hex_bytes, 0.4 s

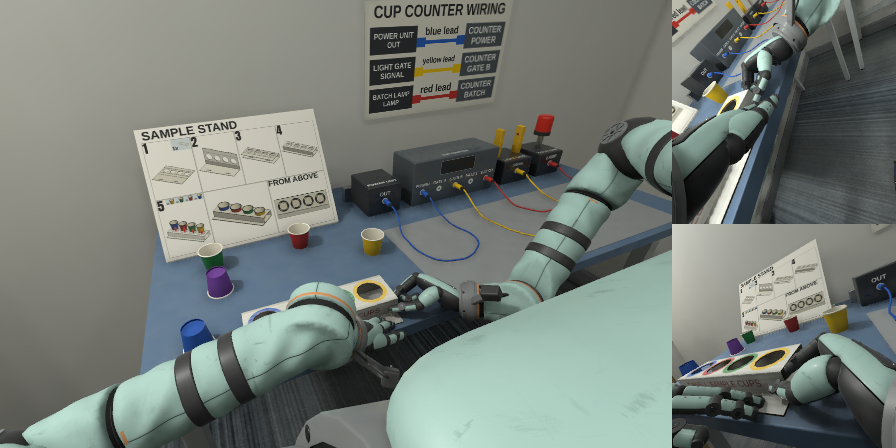R 83 423 425, -90 32 -29, -34 -13 93, 0, tips 13 34 104, 14 43 105, 6 38 53. L 38 448 315, 9 99 -8, -40 -4 -91, 24, tips 46 -87 62, 22 -120 81, 4 -129 86. Base. Camera 444, -2 51 86, 100 4 0

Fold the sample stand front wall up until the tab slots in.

7DD7EA808800800800FFF800800800800800800800800800800800800800800800E0C800800800800800800800800800800800800
